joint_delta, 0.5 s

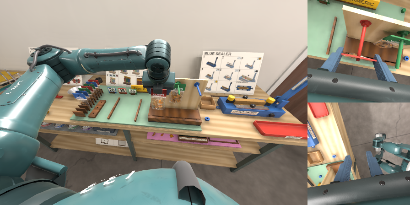R joints 138 68 -107 106 -64 111 -57, 366 -342 333, -1 0 -100, -99 -14 1, 35. L joints 97 30 -85 114 70 -96 89, 477 89 219, 49 7 -87, 14 -99 0, 69. Torso joints 353. Base. Head 14 42. Camera 111 20 488, 72 18 -67, 24 -97 0

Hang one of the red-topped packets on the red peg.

R500500500500500501500500 L492489498397483537414492 E501500
